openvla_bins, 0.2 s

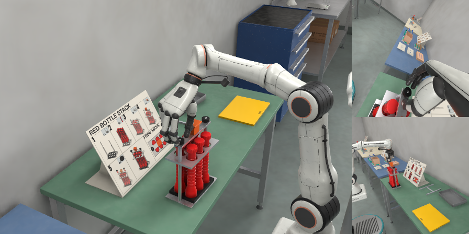R 16 70 1403, 0 86 51, -70 36 -62, 40, tips 21 35 177, 34 97 178, 9 98 178, -14 57 94, -30 56 85. Base. Camera 1052, 0 -87 -49

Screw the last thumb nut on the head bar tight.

128 130 129 127 82 103 75 128 128 128 128 128 128 128 128 128 128 128 128 128 128 128 128 128 128
